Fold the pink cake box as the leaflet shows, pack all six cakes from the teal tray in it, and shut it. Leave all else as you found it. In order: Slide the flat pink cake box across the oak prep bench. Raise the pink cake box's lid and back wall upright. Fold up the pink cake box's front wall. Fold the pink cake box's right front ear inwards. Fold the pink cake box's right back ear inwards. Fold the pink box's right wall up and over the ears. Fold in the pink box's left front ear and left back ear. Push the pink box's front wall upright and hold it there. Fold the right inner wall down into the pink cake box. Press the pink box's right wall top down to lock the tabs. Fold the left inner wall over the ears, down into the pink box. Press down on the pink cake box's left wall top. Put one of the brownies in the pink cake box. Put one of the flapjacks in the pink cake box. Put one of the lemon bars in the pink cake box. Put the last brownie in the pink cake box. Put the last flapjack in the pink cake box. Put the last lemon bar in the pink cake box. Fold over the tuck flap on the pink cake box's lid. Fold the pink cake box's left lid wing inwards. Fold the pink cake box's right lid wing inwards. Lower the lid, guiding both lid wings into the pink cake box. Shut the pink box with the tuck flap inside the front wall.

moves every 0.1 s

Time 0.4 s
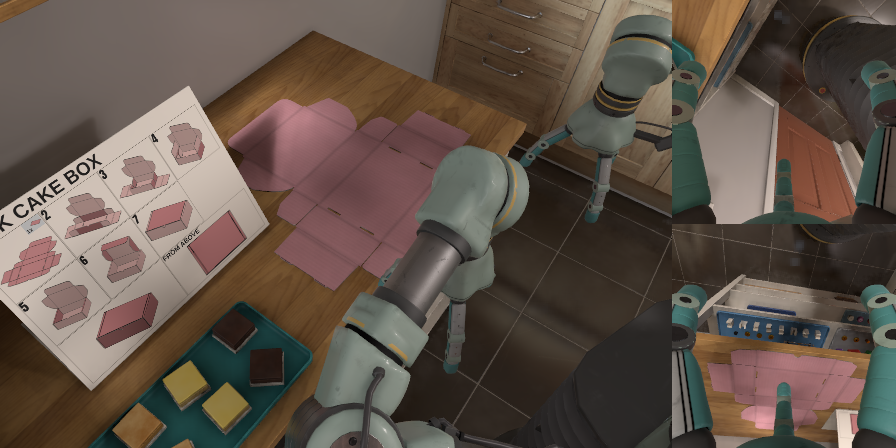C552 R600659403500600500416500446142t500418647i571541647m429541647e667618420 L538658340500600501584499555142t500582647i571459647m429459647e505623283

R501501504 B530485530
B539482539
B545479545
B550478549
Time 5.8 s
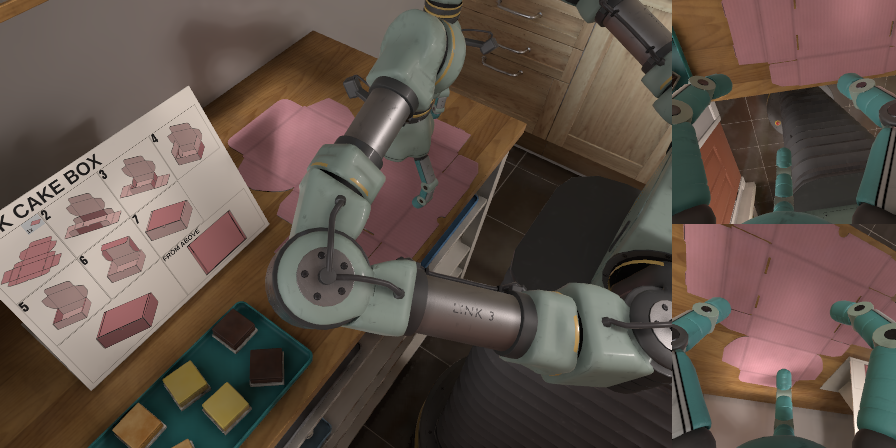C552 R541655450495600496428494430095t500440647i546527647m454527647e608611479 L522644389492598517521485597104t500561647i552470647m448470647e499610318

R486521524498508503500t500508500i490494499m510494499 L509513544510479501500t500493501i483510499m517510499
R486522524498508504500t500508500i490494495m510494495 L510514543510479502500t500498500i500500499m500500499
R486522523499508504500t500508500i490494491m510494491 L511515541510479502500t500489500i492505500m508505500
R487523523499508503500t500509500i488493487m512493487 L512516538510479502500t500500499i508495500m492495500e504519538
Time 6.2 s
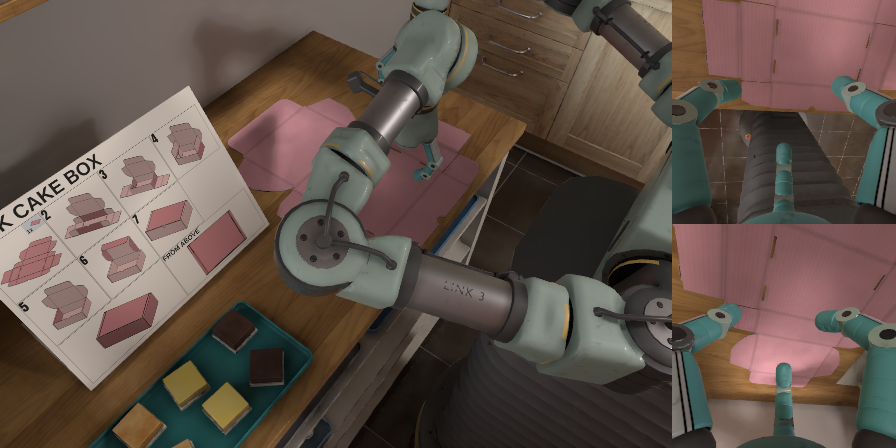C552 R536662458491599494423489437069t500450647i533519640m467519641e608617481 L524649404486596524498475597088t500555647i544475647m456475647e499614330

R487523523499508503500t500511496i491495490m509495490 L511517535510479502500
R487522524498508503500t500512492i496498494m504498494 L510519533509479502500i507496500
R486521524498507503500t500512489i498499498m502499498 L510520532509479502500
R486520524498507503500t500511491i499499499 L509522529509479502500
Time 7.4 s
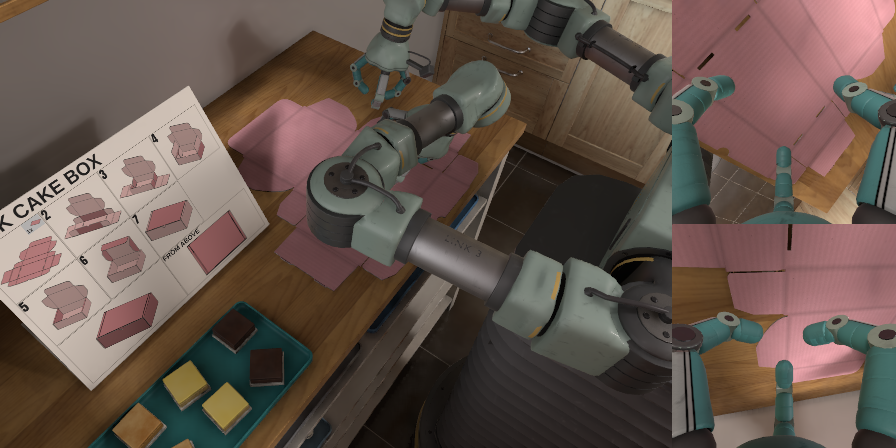C552 R522684481480598491411478460041t500470633i524514632m476514632e604633480 L530674427459585533442448563100t500558647i550471647m450471647e506625357

R488520524499507503500m497501501 L509539506510486503500e509508517
R487519524499507503500 L506546504510489503500e508510515
R487519522499507503500 L504550501509491503500e508509514
R490513515499506502500 L502539499507494502500
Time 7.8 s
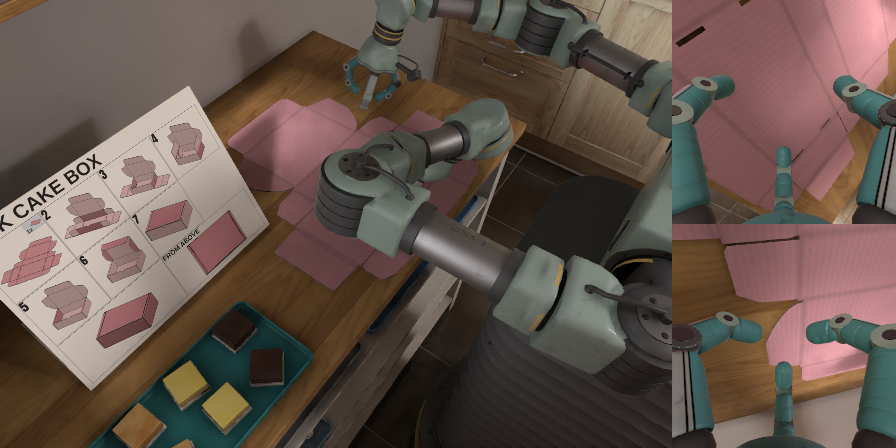C552 R517690489476597491409475468044t500470633i526515632m474515632e600637478 L532689429452580535437440549100t500558647i550471647m450471647e509627362

R495507508 L501522498
hold
hold
hold
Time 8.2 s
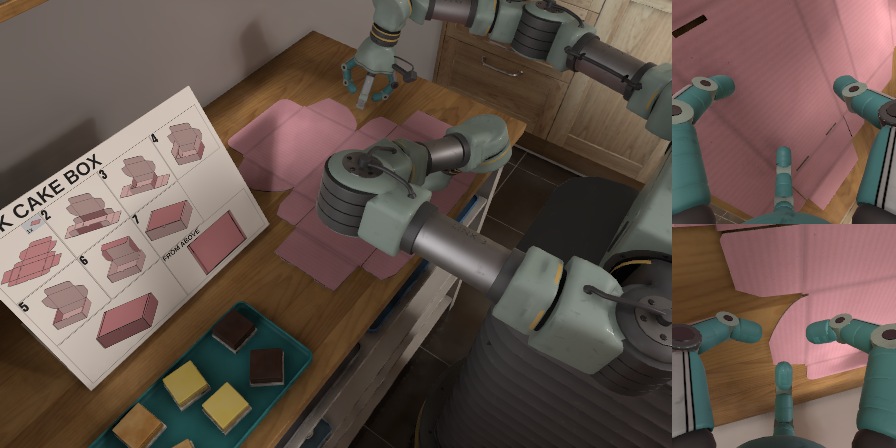C552 R516691491476597491408474470044t500470633i526515632m474515632e599639477 L532693429450579537437438547100t500558647i550471647m450471647e509628364

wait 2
L500499499
R502498497 L500498499
R502497497
hold
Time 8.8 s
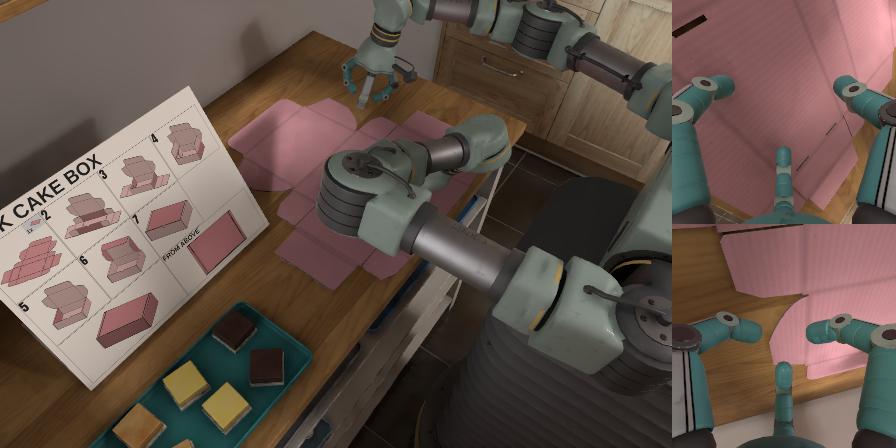C552 R516691490476597492408474470044t500470633i526515632m474515632e599639477 L532693429450579537437438547100t500558647i550471647m450471647e509629364

hold
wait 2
L501501498
L502503498
L502506498
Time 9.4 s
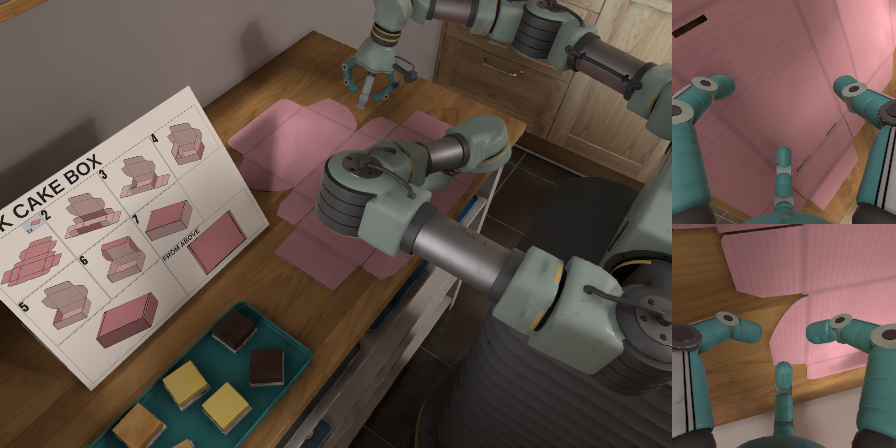C552 R516691490476597491408474470044t500470633i526515632m474515632e599639477 L532693429450579537436438547100t500558647i550471647m450471647e509629364

L502507499500501500500e501502501
L502507499
L502506499
L502505499
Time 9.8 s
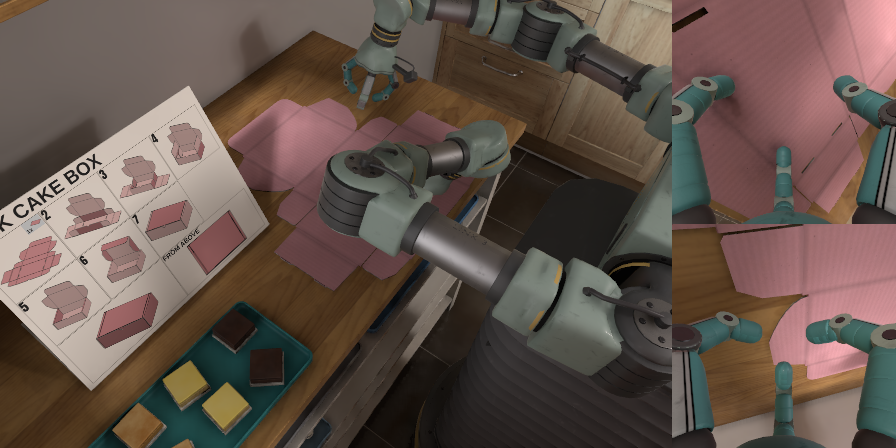C552 R516691490476597491408474470044t500470633i526515632m474515632e599639477 L532696429451579537437438547100t500558647i550471647m450471647e510629364

L501505499e501501502
hold
hold
hold
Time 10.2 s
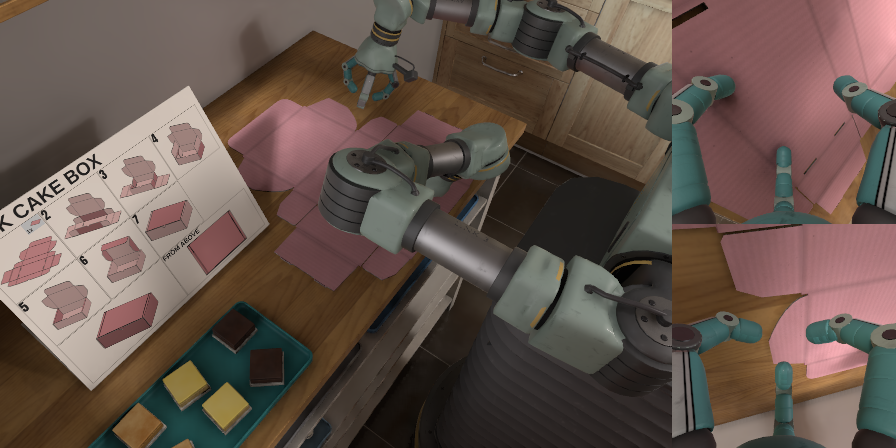C552 R516691490476597492408474470044t500470633i526515632m474515632e599638477 L532697429451579537437438547100t500558647i550472647m450471646e510629365

Li500499500m499499500
hold
Li500498500
L500501498
L499503498m498498500
L499504498i500497500
hold
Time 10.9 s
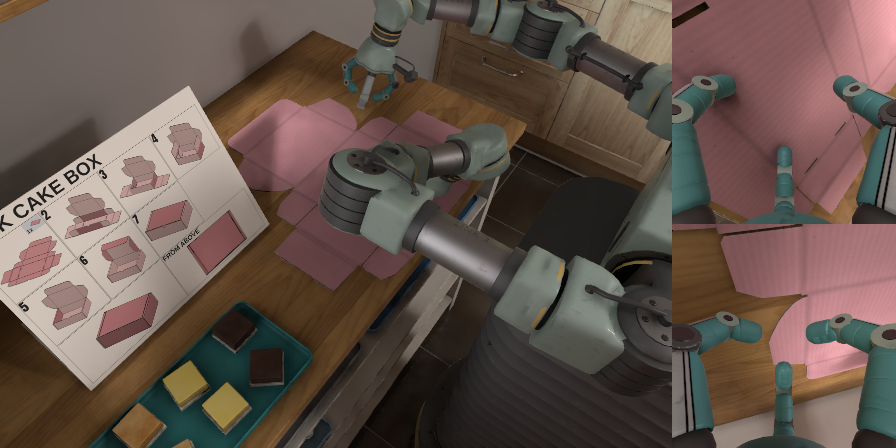C552 R516691490476597492408474470044t500470633i526515632m474515632e599639477 L532697429451579537437439547099t500558647i550472646m450472646e510629365

Li501496500
hold
Lm498496501
Li501495500
L500503498
L502503496i502494500m498495500
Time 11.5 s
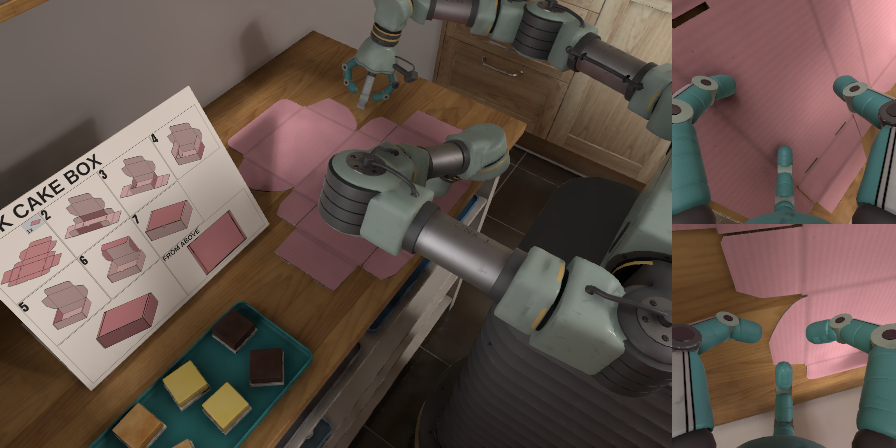C552 R516691490476597492408474470044t500470633i526515632m474515632e599639477 L532697429451579537437439547099t500558647i550473646m450473647e510629364

L505504494500500501500m498495500e502499503
L507504492
L510504490i502492500m498493500
L511503489i502491500e504498505
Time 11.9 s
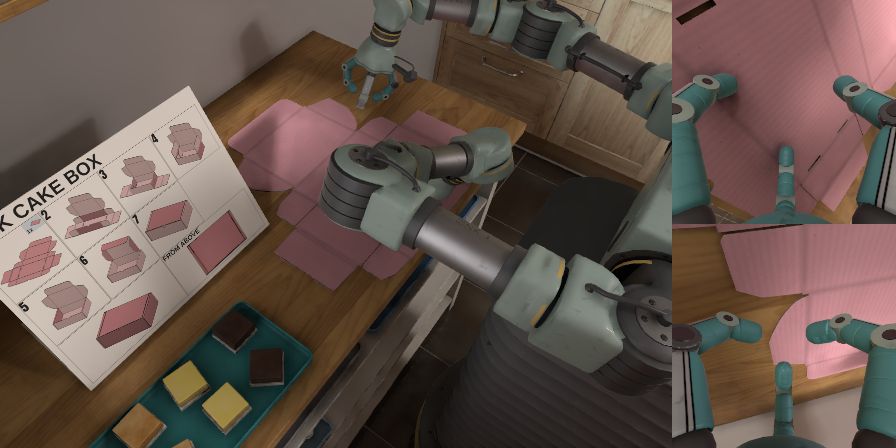C552 R516691490476597491408474470044t500470633i526515632m474515632e599639477 L534697427450578538437438547098t500558647i550474646m449474647e511628365

L512503489i502490500m499491500
L511503490m499490500
L511503490i502489500m499490499
Li502489500m499489499
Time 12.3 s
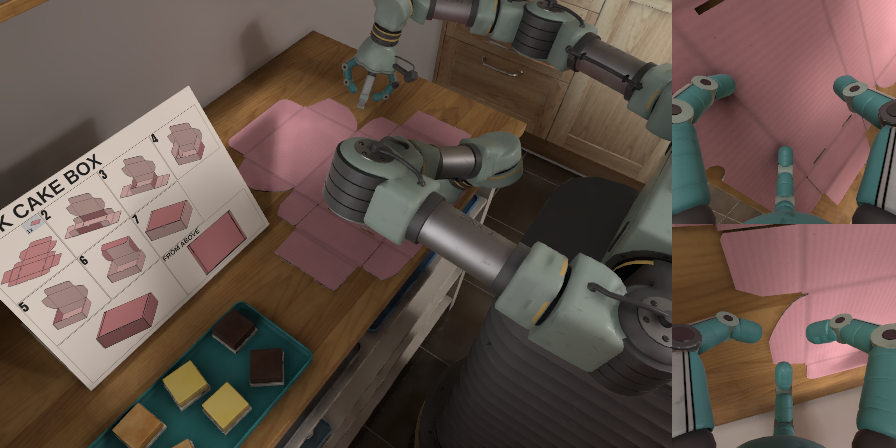C552 R516691490476597492408474470044t500470633i526515632m474515632e599639477 L537697425450578538437438547100t500558647i551472647m449473647e512626367

Li502490500
hold
Li501490499m498490499
Li501489499
hold
R496502500500499500500 L502501497e500499500
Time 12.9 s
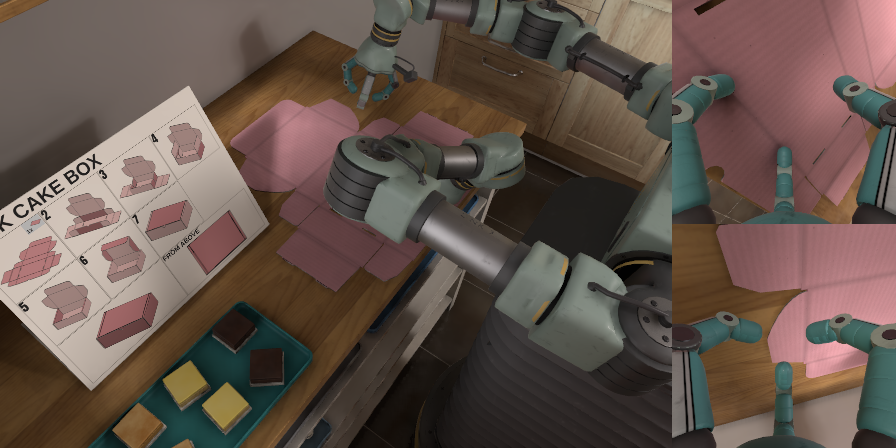C552 R516691490476597491408474470044t500470633i526515632m474515632e599639477 L538697425450578538437438547100t500558647i551472647m449472646e512626367

R488507505501497500500 L502496498
R483511507501495499500 L500494499m499490500e501490499
R483512507501495499500 L498494502
R486510505501496499500 L495495504e500492498
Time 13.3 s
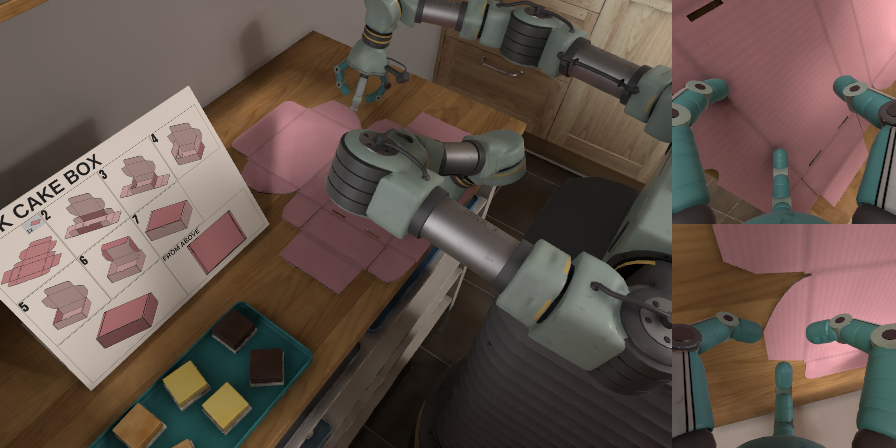C552 R513694492477597491409475467044t500470633i526515632m474515632e591639471 L538696425450579537437438547105t500558647i551465646m449465646e513623368

R490508503501497499500 L494496506i500496500m500497500
L490497513i499499500m500503500e500493499
R500502498 L486498518i498502500m502505500e501492500
L488498516i498504500m500508500
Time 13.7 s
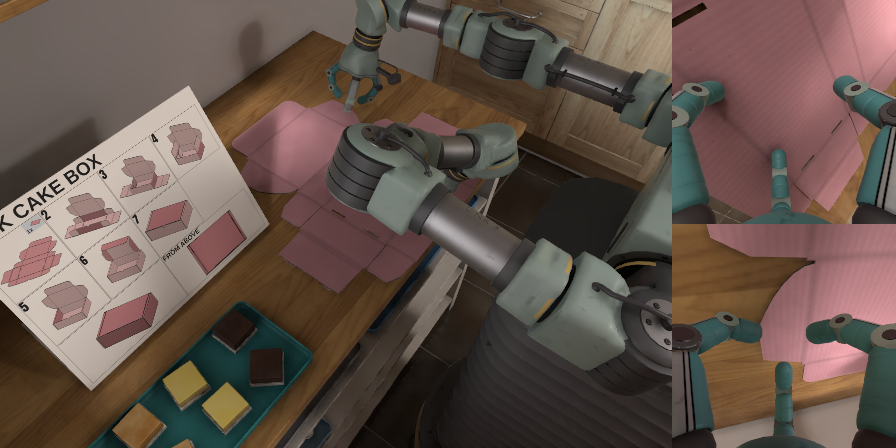C552 R508697494478597490410476463044t500470633i526515632m474515632e580637459 L535695428451579537437438548108t500558647i551460646m449463646e513620368

R504499497501500500500 Li500509500m500506500
L498499503500501500500
Re498501497 L500499500i501506500
Re497501496
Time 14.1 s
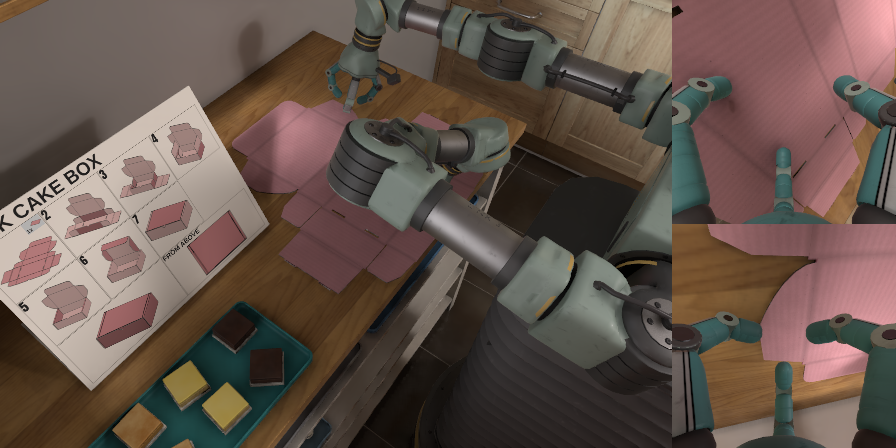C552 R508697494478597491410476463044t500470633i526515632m474515632e580637459 L533695431451579537438438548102t500558647i551469646m449470646e514619368

Re496500495
Re495500494
Re495500494
Re495500494
Re495500494
R504499496500501500500
R505502495500505500500 L500500499
R506505492500509500500 L499501499
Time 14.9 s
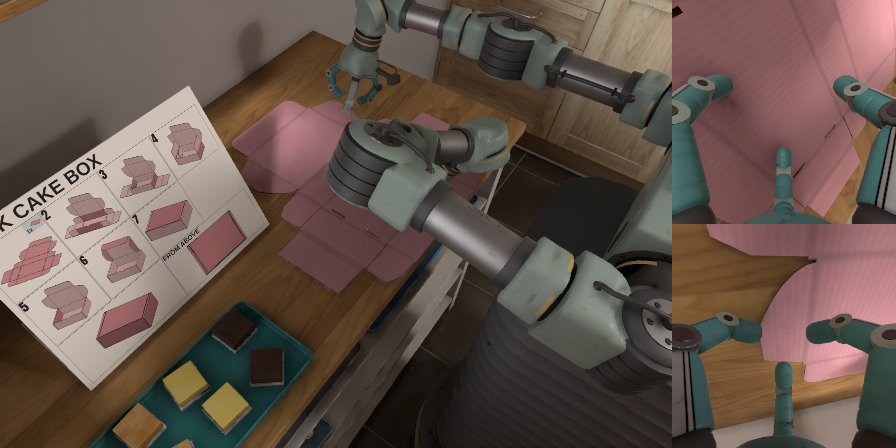C552 R508697494478597491410476465044t500470633i526515632m474515632e581638460 L533695431451579537438438548102t500558647i551470646m449470646e514619368

R508508491501513500500 L498503500
R508509492501516500500 L498504501
R506509494500516500500 L497505501501499500500
R503508495500513500500 L497505501
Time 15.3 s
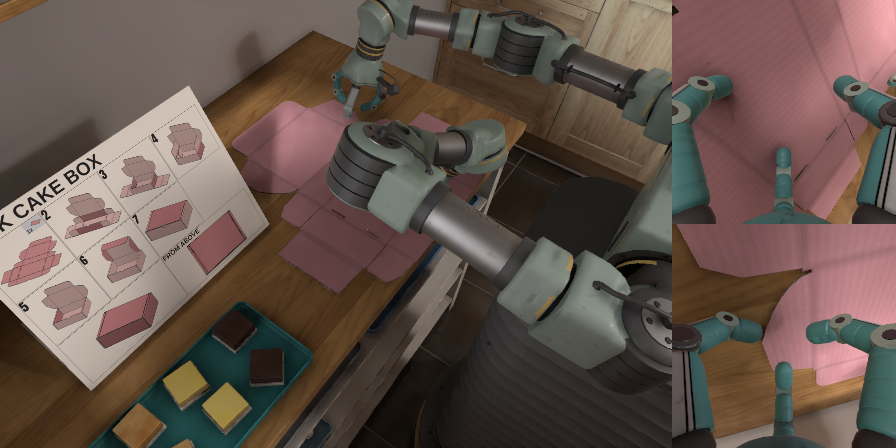C552 R510700493477597496405477479044t500470633i526515632m474515632e590642469 L532697432451579537438438548102t500558647i551470646m449470646e513621368

R502507497500509500500 L497504500
R501506497 Li499500501
R500505498 Lm501500501
R499504499
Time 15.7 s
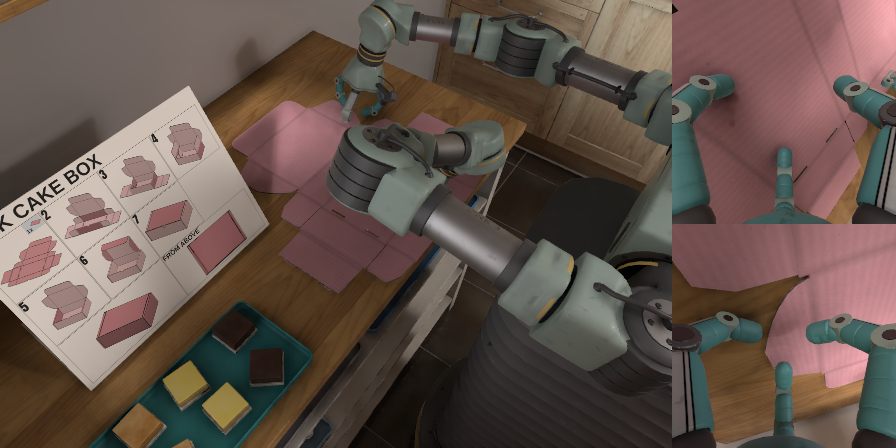C552 R510703492477597497404477486044t500470633i526515632m474515632e590644470 L532697432451579537437438547101t500558647i551472646m449471646e513621368

L498503500
R500501499 Li499498501m501499501
Lm501498501
Li499497501
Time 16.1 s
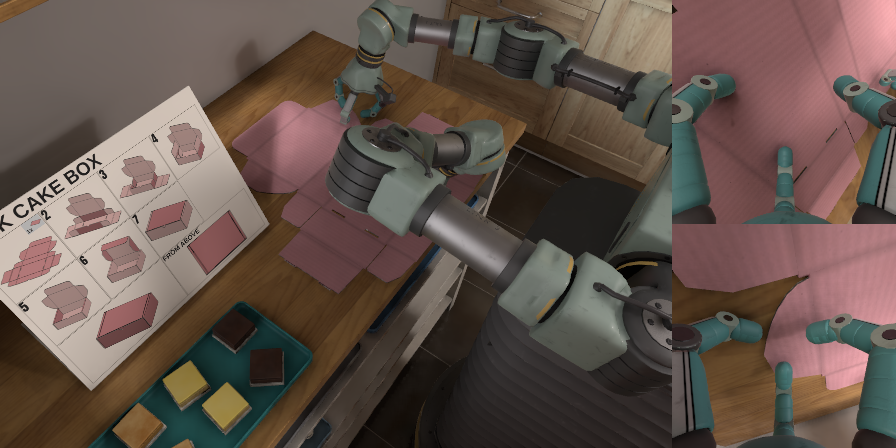C552 R510704492477597497404477487044t500470633i526515632m474515632e590644469 L532697432451579537437439547100t500558647i551473647m449472647e513621367

Lm502497500
Li499496501
hold
R501500498 Lm502497500
R501501498 Li499496500m502497500
Li499495500
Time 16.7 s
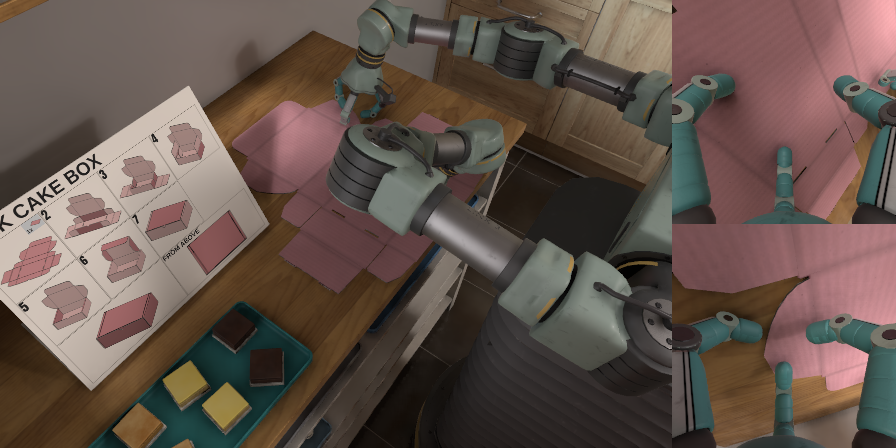C552 R510704492477597497404477487044t500470633i526515632m474515632e590644469 L531697432451579537437438547100t500558647i551472647m449472647e513621368

hold
Lm502496500
Li498495501
Rt500499500
hold
R501500499
R501501499t500499501 Li498495500m502496501
R501502498
R501502498500500500500 Li498494500m503496501
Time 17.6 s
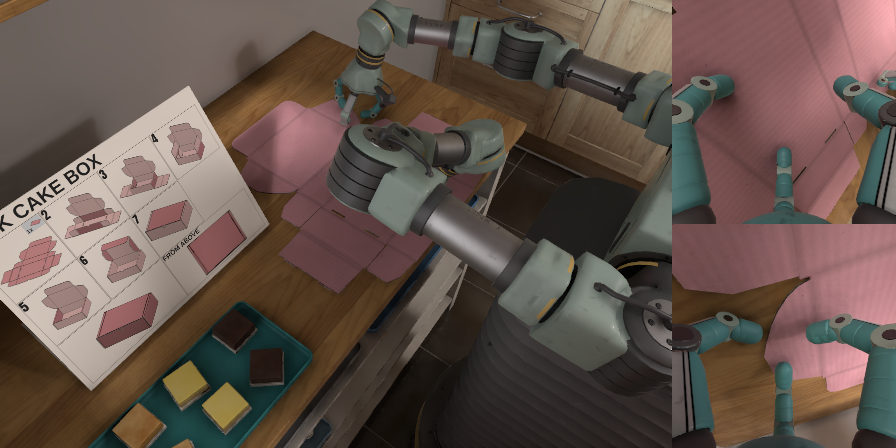C552 R510704492477597497404477487044t500470632i526515632m474515632e589644469 L531697432451579537437438547101t500558647i551471647m449471647e513621368

hold
hold
R499502498
R498502497t500498501 Lm503497500
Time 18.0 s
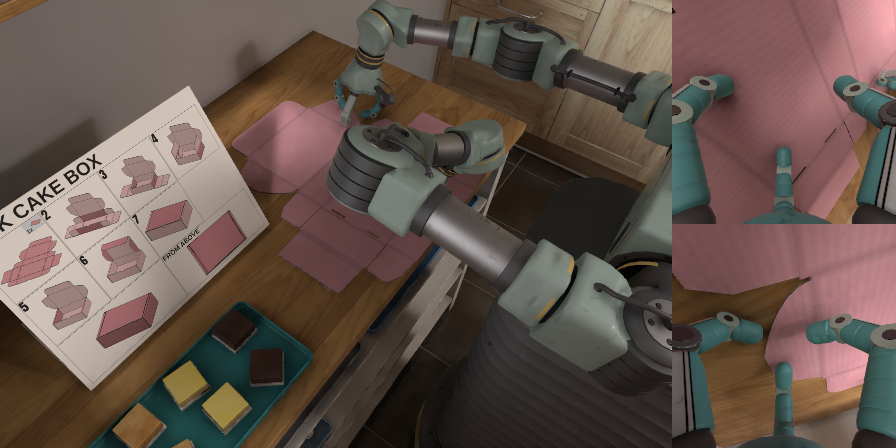C552 R510704492478597497403478486044t500470632i526515632m474515632e589644468 L531697432451579537437438547101t500558647i551471647m449471647e513621367

R496502497
R495502496t500498502
R494503495
R494503495
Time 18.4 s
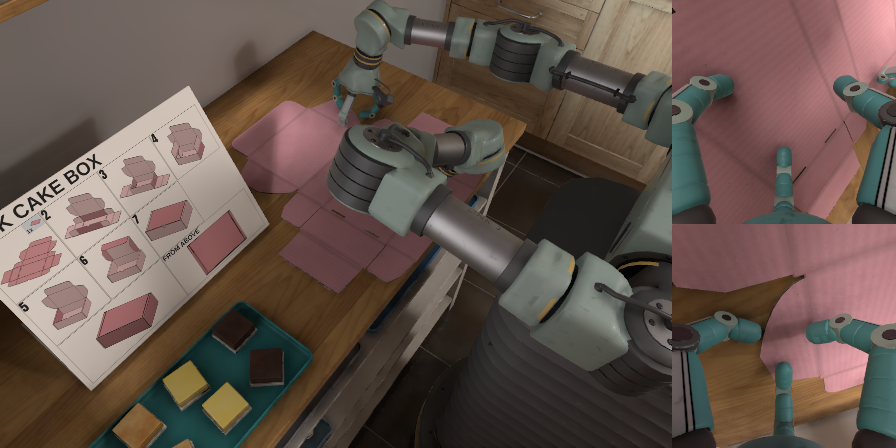C552 R509704492478598497403478487044t500469632i526515632m474515632e587644466 L531697432451579537437438547101t500558647i551471647m449471647e513621368

R494503495
R494502496
hold
Rt500500502
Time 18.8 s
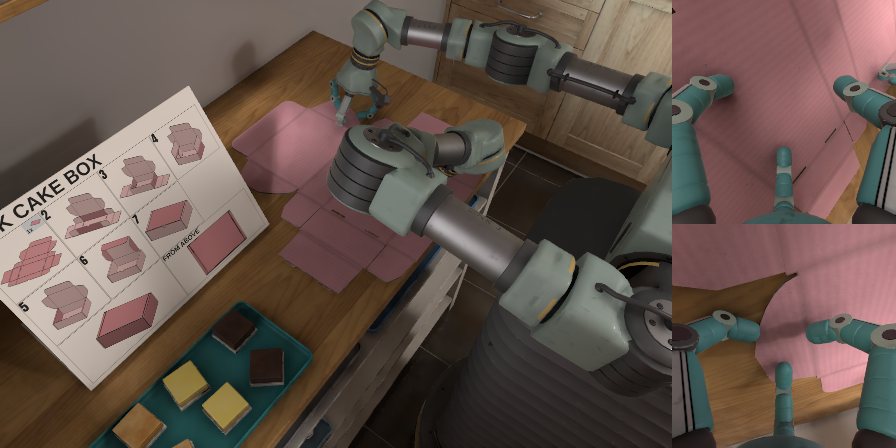C552 R507704491478598498403478487045t500468632i526515632m474515632e584643464 L531697432451579537437438547101t500558647i551471647m449471647e513621368

R498503497t500501502 Li497494500
Rt500502502
hold
hold
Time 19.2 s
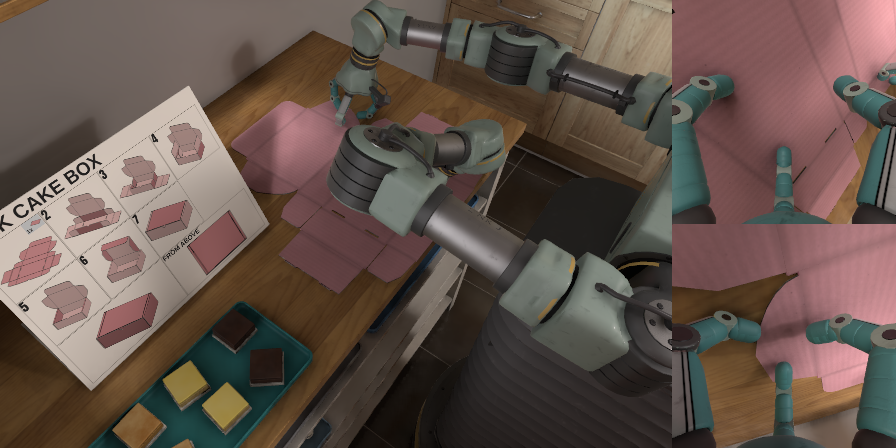C552 R507704491478598498403478487045t500469633i526515632m474515632e584643463 L531697432451578537437438547101t500558647i551471646m450471647e513621368

Rt500502502
R498502497
R497501496 Lm502496500
R497499496
R497498496
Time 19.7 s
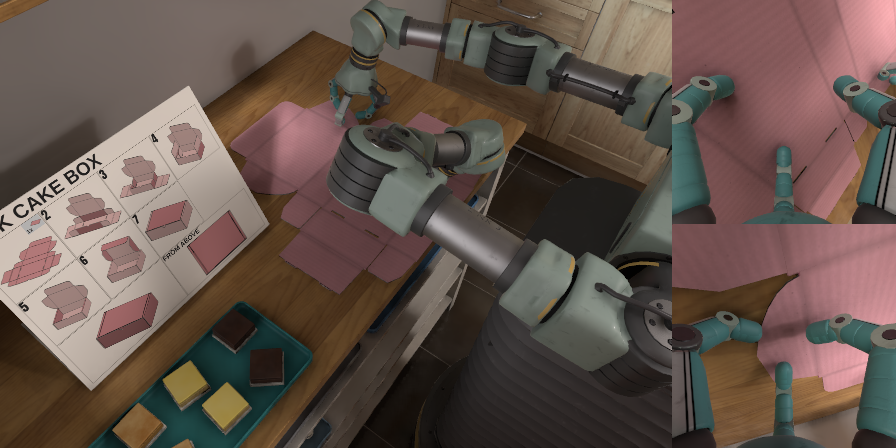C552 R507704491478598498403478486044t500470633i526515632m474515632e584643463 L531697432451579537437438547100t500558647i550471646m450471647e513621368

R498497496
R499496497
R499495497t500502500 Lm501495500
R499494497t500502499 Li497493501
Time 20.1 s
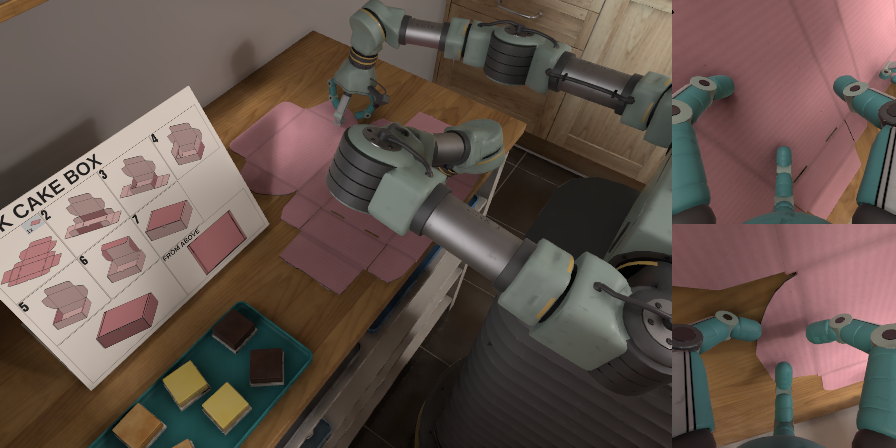C552 R506704491478598497403478486045t500469635i526515632m474515632e584643463 L531697432451579537437438547100t500558647i550471646m451471647e513621368

hold
Rt500502498 Lm500495500
hold
Rt500503497 Li498493500
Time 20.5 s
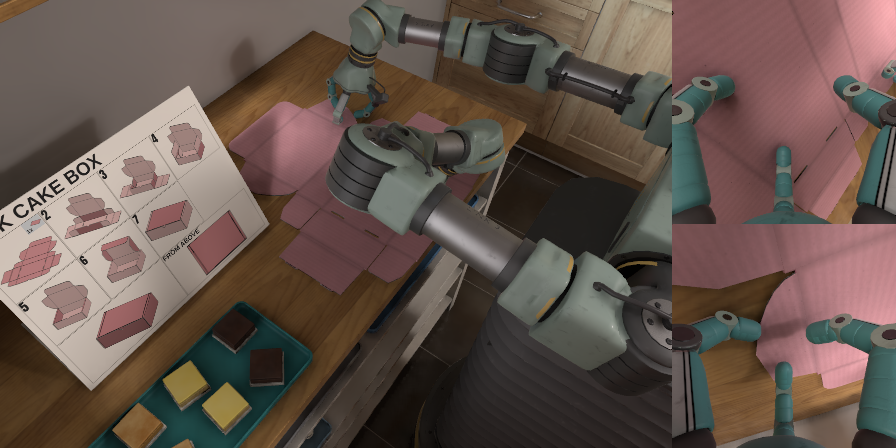C552 R506703491478597497404477486045t500469634i526515632m474515632e583642463 L531697432450579537437438547099t500558647i550471647m451471647e513621368

Lm499495500
hold
R502497498t500501499
R503495498500498503500t500499500
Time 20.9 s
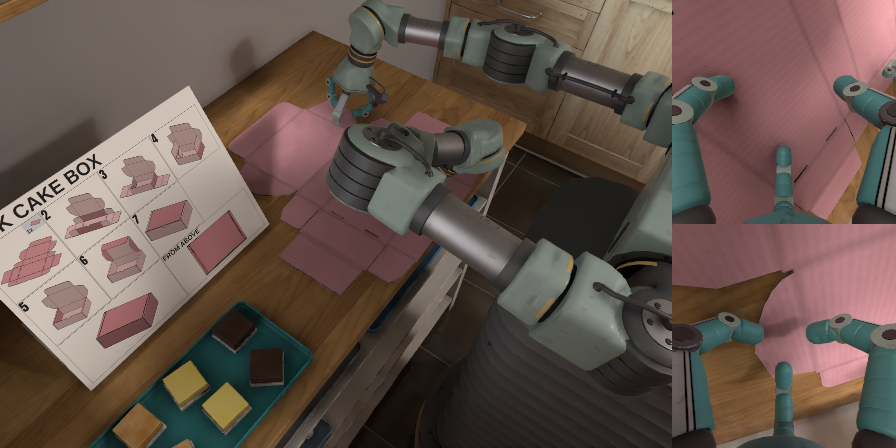C552 R505703491477597497404477486043t500472632i526515632m474515632e583642463 L531697432450579537437438547100t500558647i550471647m451471647e513621368

R503492497499496507500t500498501 Li499493500m498494500
R504491497498495510500
R504490497498495512500
R503490497497494513500
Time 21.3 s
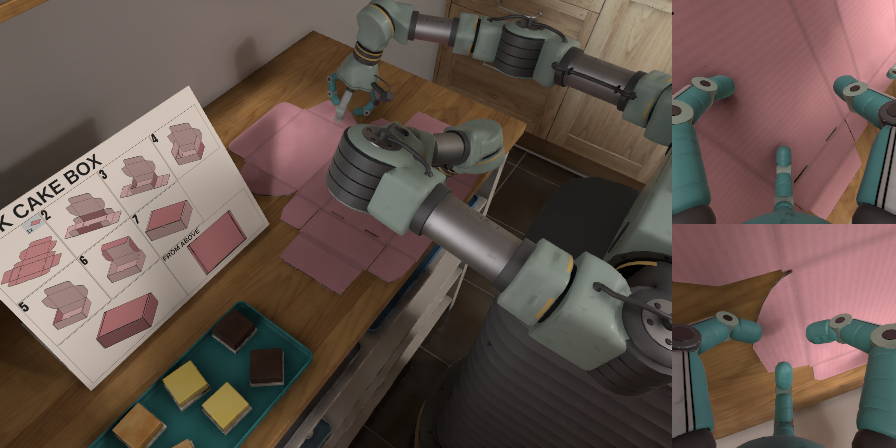C552 R506701490471595495406470483044t500470633i526515632m474515632e591644470 L531697432450578537437438547100t500558647i550471647m451471647e513621368

R503490497497494513500
R503491497497494514500 Lm497494500
R503491498497495514500 Li500493500
R503492498497495514500
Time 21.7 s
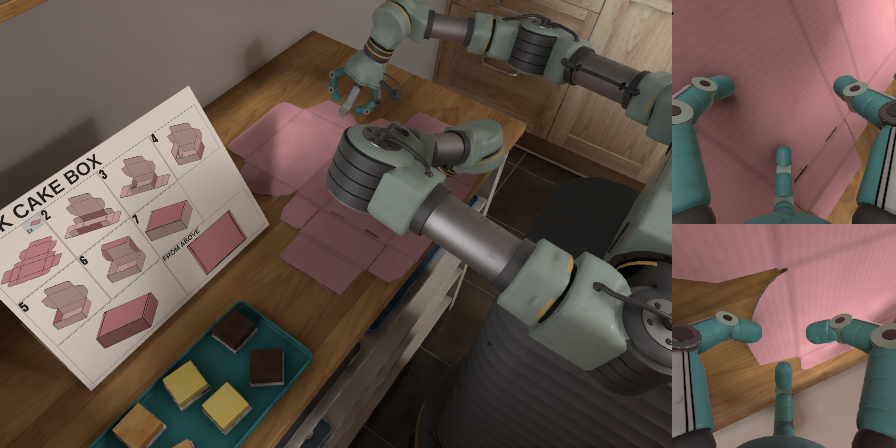C552 R506698489458590490413456478044t500470633i526515632m474515632e600648477 L531697432450578537437438547100t500558647i550471647m451471647e513621368

R502492497496495514500
R502493497496494513500
R502493496496494513500 Lm496494499
R502492497496494513500
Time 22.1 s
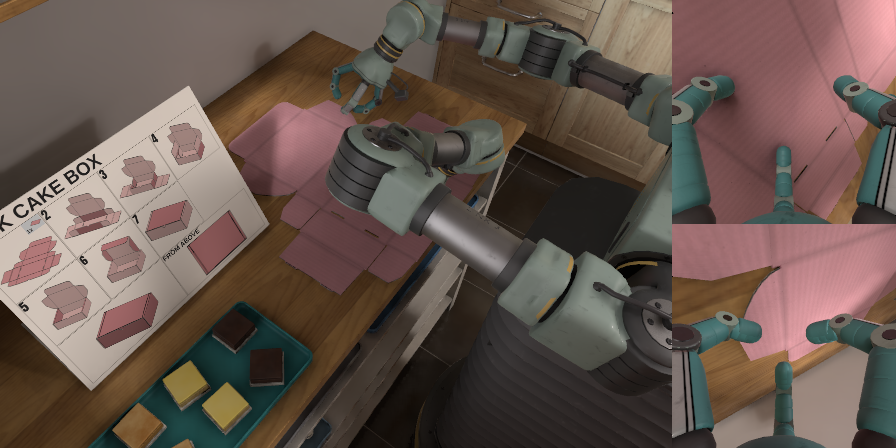C552 R506695489446582483422443476044t500470633i526515632m474515632e607653480 L531697432450578537437438547100t500558647i550471647m451471647e513621368

R501493496496494513500 Lm496493499
R501492497495494513500
R501493496495494513500 Lm496493500
R501493496495494513500 Li501493500m495493500
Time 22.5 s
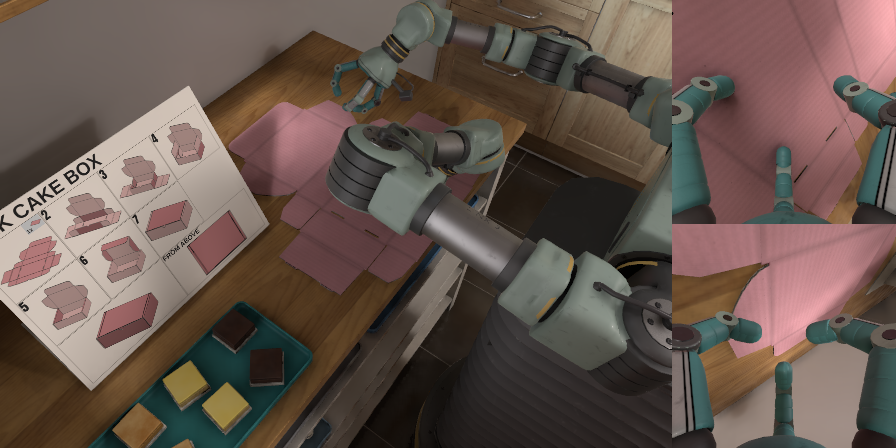C552 R506693488435571474434430474044t500470633i526515632m474515632e612657481 L531697432450578537437438547100t500558647i550471647m450471646e513621368

R500494496495494513500
R500494495495494513500
R500495496495495512500
R501496497496496509500
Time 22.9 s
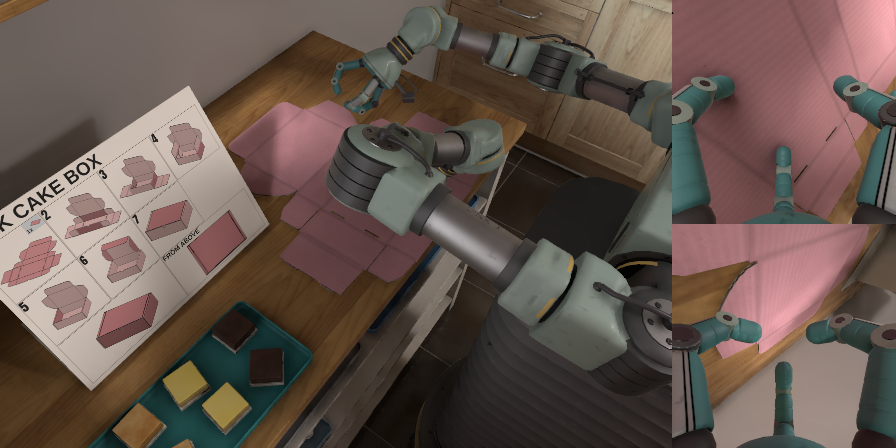C552 R506691486428560466446420474044t500470633i526515632m474515632e614662481 L531697432450578537437438547100t500558647i550471647m450471647e513621367

hold
hold
Lm494493499
hold
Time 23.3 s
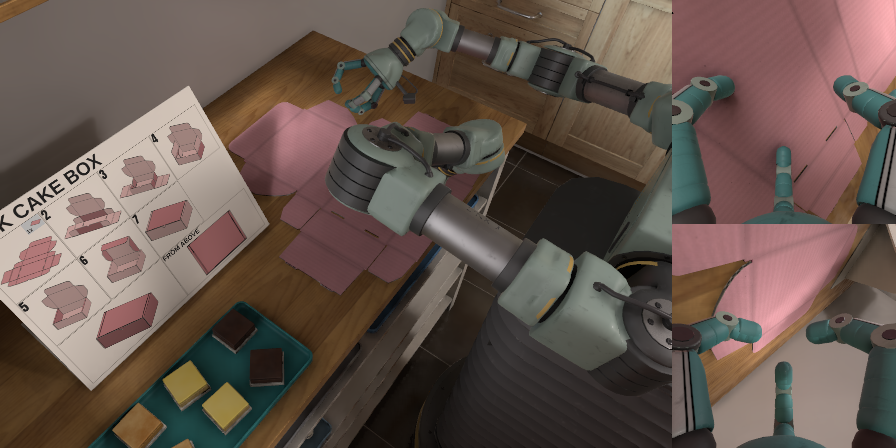C552 R506690486426556463450417475044t500470633i526515632m474515632e615664481 L531697432450578537437438547100t500558647i550471647m450471647e513621367

hold
Li502493500
hold
R500499498 Lm494493500
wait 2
R502500501502503494500 L500505499
R503501505504506488500 L500506500
R505502508506509484500 L500507500m493493499
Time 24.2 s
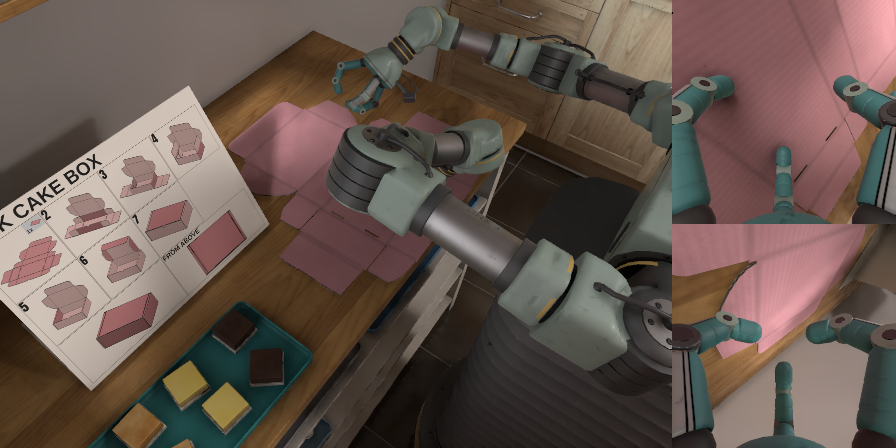C552 R506691487428560466446420475044t500470633i526515632m474515632e614662481 L531697432451579537437438547100t500558647i550471647m450471647e513621367

R505505510507510482500 L500508500
R504506510507510481500 L500509500
R503507508507510481500 L500510500
R501508506507510481500 L499510500
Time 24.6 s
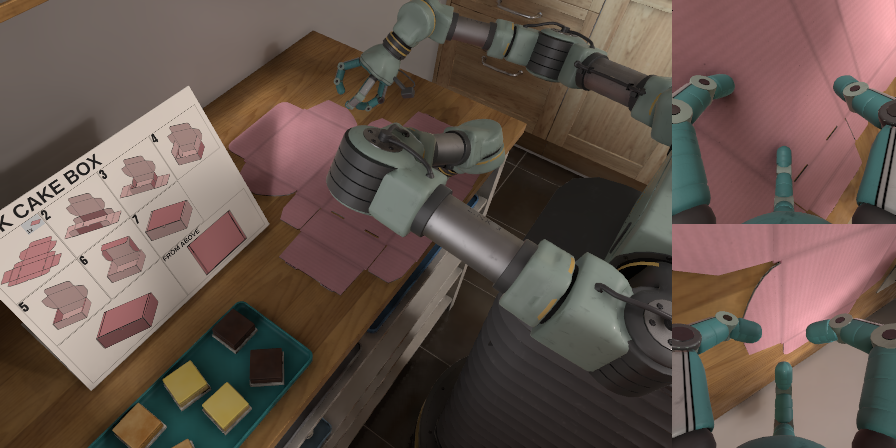C552 R508694490440577480426437477044t500470633i526515632m474515632e611655482 L531697432451579537437438547100t500558647i551472646m451472646e513622368

R500508504507509482500 L499511500i501492501
R498509503506508482500 L498511500m491492500
R497509502505507483500 L498512500i501491501
R497510501504506483500 Lm491491500
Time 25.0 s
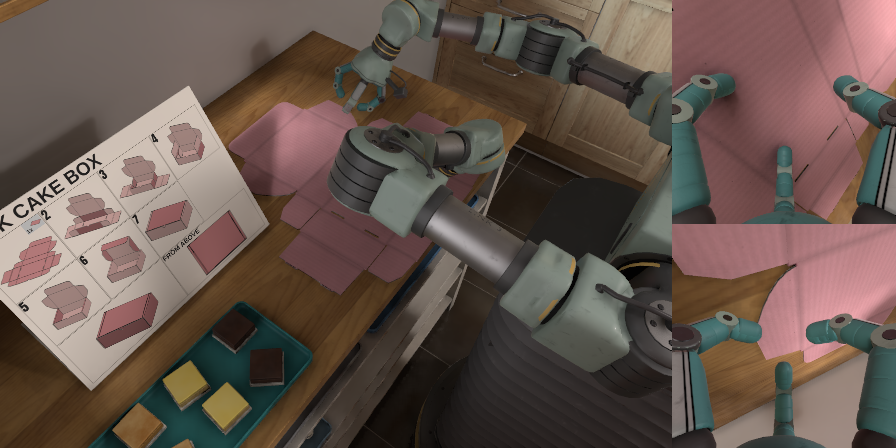C552 R508697492455589490414454480044t500470633i526515632m474515632e603649479 L531697432451579537437439547099t500558647i551473646m451473646e513622368

R497511501503505483500 Lm491490499
R497513500503505483500 Li501489500
R497512500503505484500 Lm490489499
R498508500
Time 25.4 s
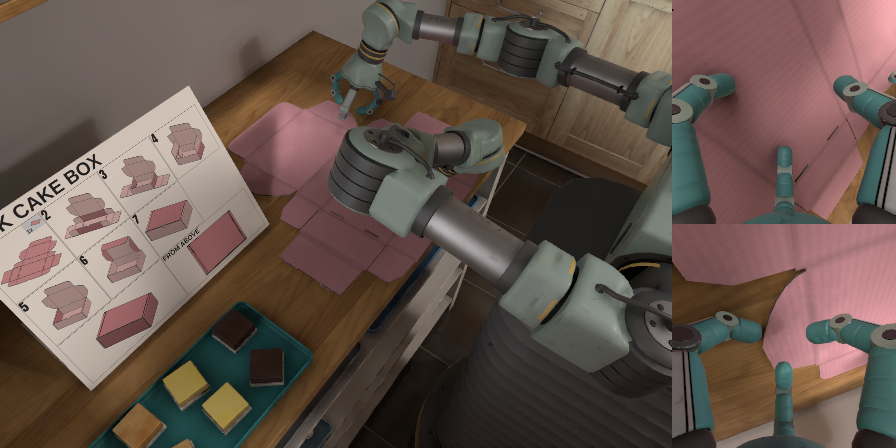C552 R507702492471596495406470484044t500470633i526515632m474515632e591644470 L531697432451579537437439548099t500558647i551473646m451473646e513622368

R499503500502502494500 Li501488501
R501501500 Lm490488499
Li501488501
Li501487501
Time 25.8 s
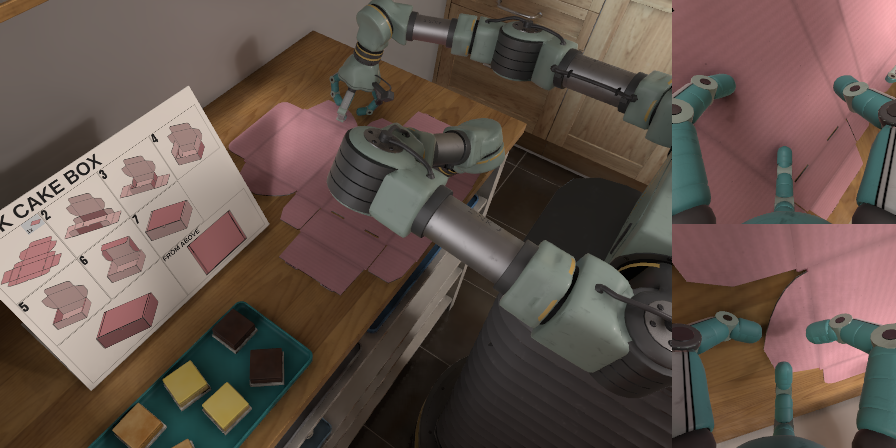C552 R507702492474596496405474484044t500470633i526515632m474515632e587643467 L531697432451579537437439547099t500558647i551472647m450472646e513622368

Lm489488499
Lm489487499
Li501487500
R500500501 Li501486500
hold
Lm489487499
